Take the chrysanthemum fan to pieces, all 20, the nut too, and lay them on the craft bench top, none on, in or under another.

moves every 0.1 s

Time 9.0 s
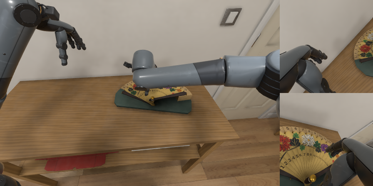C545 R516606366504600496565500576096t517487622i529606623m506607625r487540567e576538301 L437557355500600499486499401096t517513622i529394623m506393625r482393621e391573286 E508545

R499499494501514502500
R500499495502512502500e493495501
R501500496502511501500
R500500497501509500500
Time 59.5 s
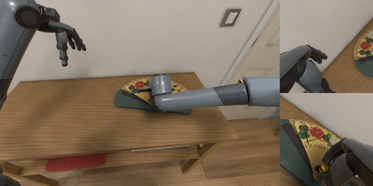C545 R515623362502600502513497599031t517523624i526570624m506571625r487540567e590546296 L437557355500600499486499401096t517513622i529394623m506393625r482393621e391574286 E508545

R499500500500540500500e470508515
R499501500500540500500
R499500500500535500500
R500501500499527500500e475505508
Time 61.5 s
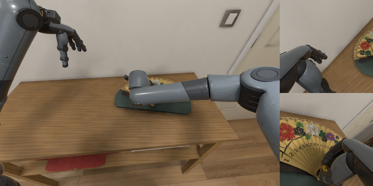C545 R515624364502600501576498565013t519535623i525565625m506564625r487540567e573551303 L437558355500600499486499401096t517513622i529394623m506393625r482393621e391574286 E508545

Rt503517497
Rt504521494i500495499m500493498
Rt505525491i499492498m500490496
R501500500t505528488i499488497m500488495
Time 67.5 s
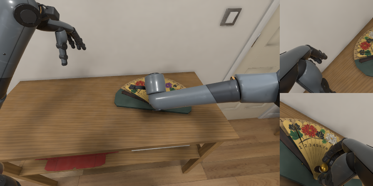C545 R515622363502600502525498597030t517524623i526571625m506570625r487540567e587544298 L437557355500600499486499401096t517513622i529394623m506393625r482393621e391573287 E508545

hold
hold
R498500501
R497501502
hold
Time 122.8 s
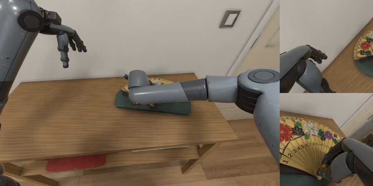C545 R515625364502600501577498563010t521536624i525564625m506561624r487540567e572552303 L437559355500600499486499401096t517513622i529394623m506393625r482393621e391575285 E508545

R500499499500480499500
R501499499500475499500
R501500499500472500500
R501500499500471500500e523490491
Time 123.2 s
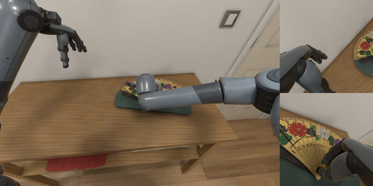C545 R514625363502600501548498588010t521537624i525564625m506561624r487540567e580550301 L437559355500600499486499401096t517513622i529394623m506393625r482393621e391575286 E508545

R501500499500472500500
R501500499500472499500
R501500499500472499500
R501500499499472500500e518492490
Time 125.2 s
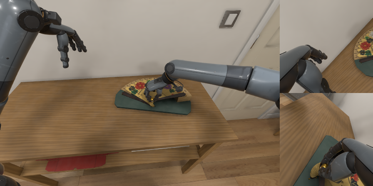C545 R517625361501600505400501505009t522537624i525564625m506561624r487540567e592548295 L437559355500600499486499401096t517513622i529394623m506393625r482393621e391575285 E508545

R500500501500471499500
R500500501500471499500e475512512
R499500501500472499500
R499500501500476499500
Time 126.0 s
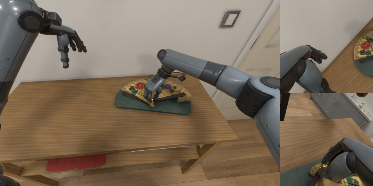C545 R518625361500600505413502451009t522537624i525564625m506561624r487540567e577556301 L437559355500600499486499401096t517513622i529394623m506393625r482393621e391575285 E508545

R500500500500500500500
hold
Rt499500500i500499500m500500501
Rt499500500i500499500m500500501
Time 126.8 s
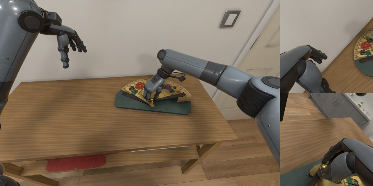C545 R517625361500600505411502454014t522534624i525566625m506563624r487540567e577556301 L437559355500600499486499401096t517513622i529394623m506393625r482393621e391575285 E508545

R499499499500517500500t499490499i501507499m500508500e518493494
R500499499500526501500t497486498i501507499m500509500
R500500499500531501500t496489499i500504500m500505500e530487488
R500500499500532501500t497496500i500500501
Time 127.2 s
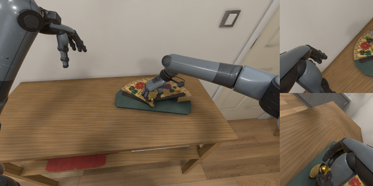C545 R516624361501600504400502492034t518521623i526573625m506571624r487540567e587551298 L437558355500600499486499401096t517513622i529394623m506393625r482393621e391574286 E508545

R500499500501533501500i500499500
R500499500501534501500t499501500e515471490
R500500499501531501500t499501500
R499499499501525501500
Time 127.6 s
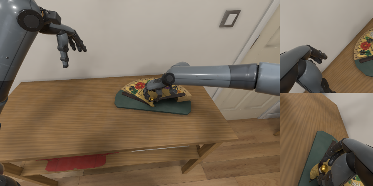C545 R516624361502600504408501539033t517522623i526572625m506571624r487540567e593541294 L437559355500600499486499401096t517513622i529394623m506393625r482393621e391575286 E508545

R499500499501522501500e489464499
R501500501500521501500
R500500500500520501500e496487498
R499500498500519501500
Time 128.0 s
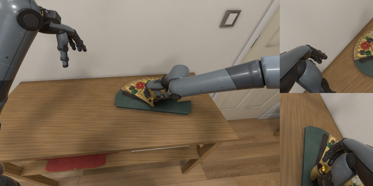C545 R515623361503600503424500565033t517522624i526572625m506571624r487540567e590529293 L437558355500600499486499401096t517513622i529394623m506393625r482393621e391574286 E508545

R500501499500520501500
R501500501501524501500
R500500501501529501500
R500499502501533501500
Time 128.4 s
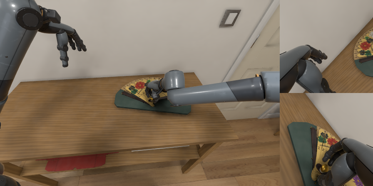C545 R515623362503600503455498589033t517522624i526572625m506571624r487540567e596539292 L437558355500600499486499401096t517513622i529394623m506393625r482393621e391574286 E508545

R498500501501533501500
R499500501501533501500e489510509
R499500500500533501500
R499501500500534501500
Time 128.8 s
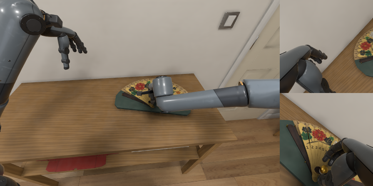C545 R514626363502600502503498600033t517522624i526572625m506571624r487540567e592546295 L437561355500600499486499401096t517513622i529394623m506393625r482393621e391576285 E508545

R499502500500534500500e477508512
R500501501500533500500
R500500501500533500500
R499499500500533500500e472506511
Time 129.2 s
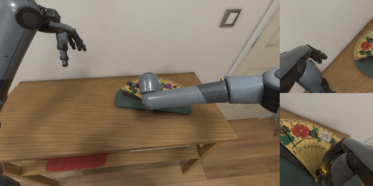C545 R515623364502600502552497586033t517523624i526572625m506571624r487540567e583548299 L437558355500600499486499401096t517513622i529394623m506393625r482393621e391574286 E508545

R499501499499533500500
R500501500499529500500e474503508
R500501500500522500500 Le499497497
R500500500500514500500
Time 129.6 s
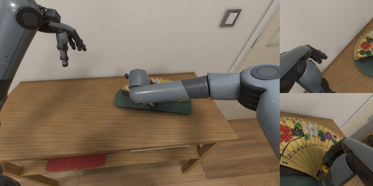C545 R515624364502600501580498560033t517523624i526572625m506571624r487540567e572550303 L437559355500600499486499401096t517513622i529394623m506393625r482393621e391575286 E508545

hold
hold
hold
hold
hold
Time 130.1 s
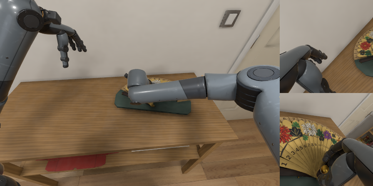C545 R515624364502600501582498558033t517523624i526572625m506571624r487540567e571550303 L437559355500600499486499401096t517513622i529394623m506393625r482393621e391575285 E508545

Rt501508500i499492500m500492500
Rt502514500
Ri499493500m500492500
hold
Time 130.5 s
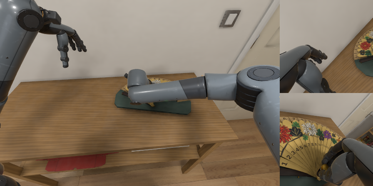C545 R515624364502600501582498558014t518533624i525564625m506563625r487540567e571550303 L437559355500600499486499401096t517513622i529394623m506393625r482393621e391575286 E508545

Rt502509499
Rt502513498i500498500m500496500
Rt503516496m500495499
Rt503516495i500496499m500493498
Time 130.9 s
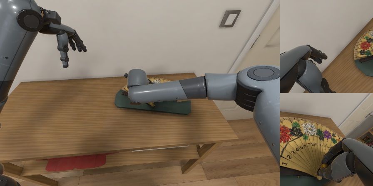C545 R515624364502600501582498558011t520537624i525565625m506564626r487540567e571550303 L437559355500600499486499401096t517513622i529394623m506393625r482393621e391575286 E508545

Ri499493498m500491496
Rt501513495i499491497m500489495
Rt501510496i499489496m500489494
hold
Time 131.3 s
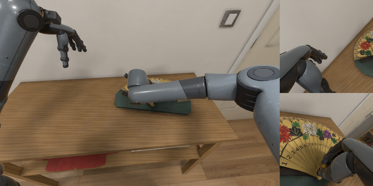C545 R515624364502600501582498558010t520535624i525563624m506561624r487540567e571550303 L437559355500600499486499401096t517513622i529394623m506393625r482393621e391575286 E508545

hold
R499500499500494500500
R499499497500487500500
R500499497500479499500
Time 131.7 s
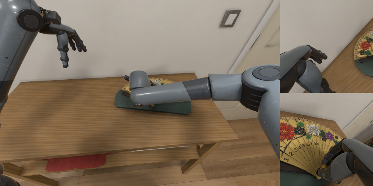C545 R515624363502600501573498568010t521535624i525562624m506560623r487540567e573549303 L437559355500600499486499401096t517513622i529394623m506393625r482393621e391575286 E508545

R501500499500473499500
R501500499500471500500e523490492
R501499499500471500500
R501499499500470499500
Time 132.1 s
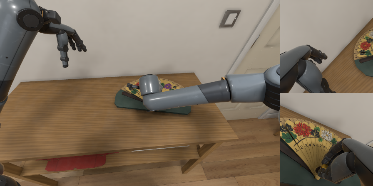C545 R515624363503600502537497593010t521534624i525562624m506560623r487540567e583546300 L437559355500600499486499401096t517513622i529394623m506393625r482393621e391575286 E508545

R501500500500470499500
R501500500499470500500e520492489
R501499500499471500500
R501499500500471499500
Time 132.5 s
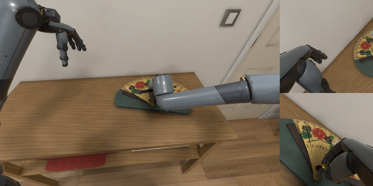C545 R515623362503600502493498600010t521534624i525562624m506560623r487540567e591542295 L437558355500600499486499401096t517513622i529394623m506393625r482393621e391574286 E508545

R501500500500471500500
R501500500500471500500e510490493
R502499500500471500500
R501500500499470500500
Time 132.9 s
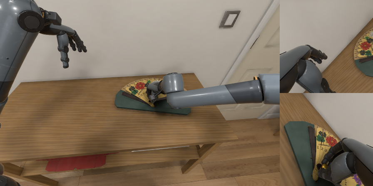C545 R515625361503600504450498587010t521534624i525562624m506560623r487540567e596540292 L437559355500600499486499401096t517513622i529394623m506393625r482393621e391575285 E508545

R501500501499471499500
R501500501500476499500
R501500501500482500500
R501500501500484500500e480477504
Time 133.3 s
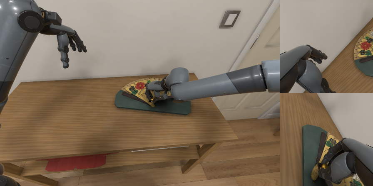C545 R516625361502600504424499565010t521534624i525562624m506560623r487540567e591530293 L437559355500600499486499401096t517513622i529394623m506393625r482393621e391575285 E508545

R501499502500483499500e490493503
R500500501500482499500
R500500500499481499500
R502499500499478499500
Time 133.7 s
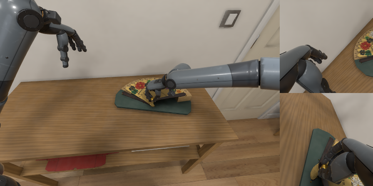C545 R516624361502600504409500542010t521534624i525562624m506560623r487540567e592534294 L437559355500600499486499401096t517513622i529394623m506393625r482393621e391575286 E508545

R502499500500474500500
R501500500500471500500 L500500500
R500500501500470499500
R500500501500470499500 L499500500
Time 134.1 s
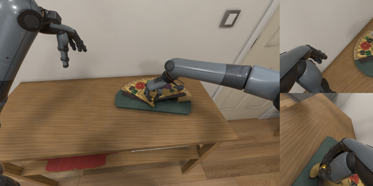C545 R517624361501600505400501500010t521534624i525562624m506560623r487540567e591548295 L437559355500600499486499401096t517513622i529394623m506393625r482393621e391575286 E508545

R500500501500470499500e476514512
R500500501500470499500 Le500500500
R499500501500471499500
R500500501500473499500e468506511
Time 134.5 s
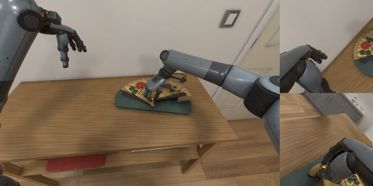C545 R518624362499600504410501457010t522534624i525562624m506560623r487540567e580555300 L437559355500600499486499401096t517513622i529394623m506393625r482393621e391575286 E508545

R500499501500479499500
R499499500500487499500
R500500500500494499500
hold
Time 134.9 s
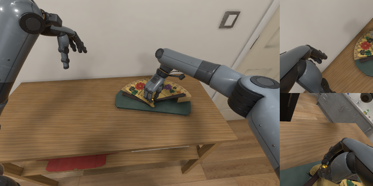C545 R518625362499600504418501442010t522534624i525562624m506560623r487540567e572557303 L437560355500600499486499401096t517513622i529394623m506393625r482393621e391575285 E508545

hold
R500499500
hold
hold
R500499500
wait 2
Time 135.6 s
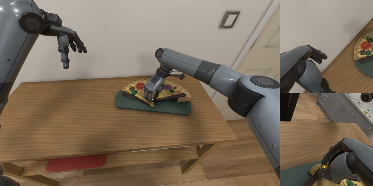C545 R518625362499600504418502442010t522534624i525562624m506560623r487540567e572557303 L437560355500600499486499401096t517513622i529394623m506393625r482393621e391575285 E508545

R500499500
hold
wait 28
Rt498502500i500501501m500502502
Rt499501500m500501501
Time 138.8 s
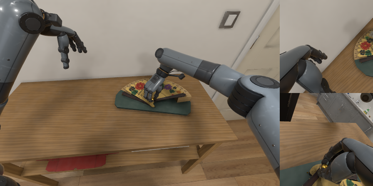C545 R518625362499600504418502442011t521534625i525563624m506560624r487540567e572557303 L437560355500600499486499401096t517513622i529394623m506393625r482393621e391575285 E508545

Rt500501500i500499500m500499500
R499499499t501500499i500499499m500499498
R498499498500501500500t501499499i500501499m500500498
R499499498500507500500t500498499i500502499m500502499
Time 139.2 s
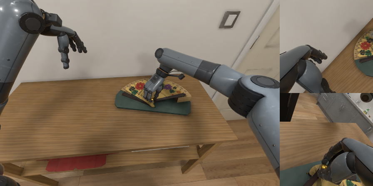C545 R517625361499600504418502443014t522532624i525564624m506561623r487540567e572557302 L437560355500600499486499401096t517513622i529394623m506393625r482393621e391575285 E508545

R500499499500515500500t500497500i500503500m500503500
R500500499501524501500t498489500i501509501m500510501
R500500499501531501500t497491500i501508501m500508501e534490488
R501500498500534501500t496494499i500504500m500505501
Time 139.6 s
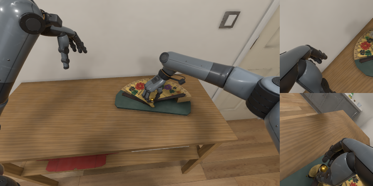C545 R517626361501600505404502473031t520524624i526571625m506570624r487540567e583555299 L437561355500600499486499401096t517513622i529394623m506393625r482393621e391576284 E508545

R500499499500535501500i500499500e528482487 L501500499
R499501499500534501500i500499500 L500501499e501503503
R499500500501534501500t499500500e515472491
R499501499501532501500
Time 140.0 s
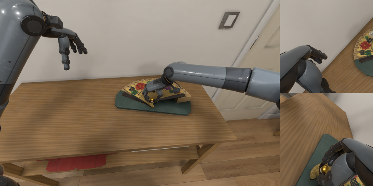C545 R516626361503600504403502525032t518522623i526571625m506571624r487540567e593546294 L437561355500600499486499401096t517513622i529394623m506393625r482393621e390576284 E508545

R498497501501529502500e494457497
R499501499501526501500e486461499
R501499500501523501500e493477498
R499500498500520501500e508503496
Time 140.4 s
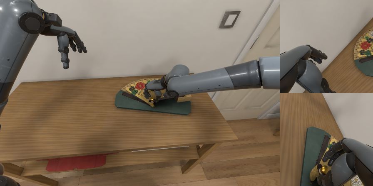C545 R515624362503600504420499560032t517522624i526571625m506571624r487540567e591530293 L437560355500600499486499401096t517513622i529394623m506393625r482393621e391575285 E508545

R500501498499522501500
R501501500500528501500 L502499500
R501500502501532501500
R500499502501534501500
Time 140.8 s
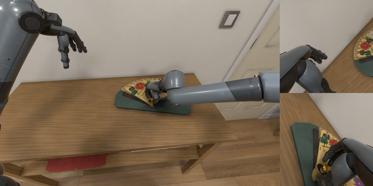C545 R515625362503600503450499587032t517522624i526571625m506571624r487540567e596541292 L437560355500600499486499401096t517513622i529394623m506393625r482393621e390575285 E508545

R498499501501535501500e494515506 L498500500
R498500500501534501500
R499501500501535501500
R500502500500535501500e479508512
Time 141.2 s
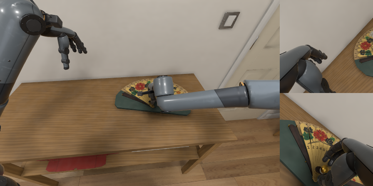C545 R515626363502600502501498600032t517522624i526571625m506571624r487540567e592548295 L437561355500600499486499401096t517513622i529394623m506393625r482393621e391576285 E508545

R499501501500534500500 Le500501501
R499501500500534500500e473507513
R499501499500534500500 Le500502502
R499499501500535500500e471507511
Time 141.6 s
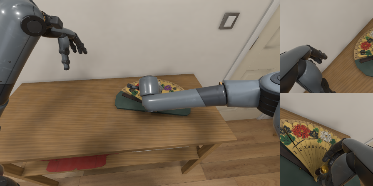C545 R515626364502600502550497586032t517522624i526571625m506571624r487540567e582552300 L437561355500600500486500401096t517513622i529394623m506393625r482393621e391576285 E508545

R500502500499533500500 Le500502502
R499499501499526500500
R499500499500518500500
R500501498500509500500e491501502
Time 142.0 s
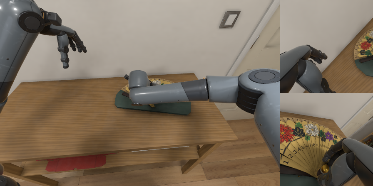C545 R515625364502600501580498560032t517522624i526571625m506571624r487540567e572553303 L437560355500600499486499401096t517513622i529394623m506393625r482393621e391575285 E508545

R501499500500503500500
L501500500
L501501500
hold
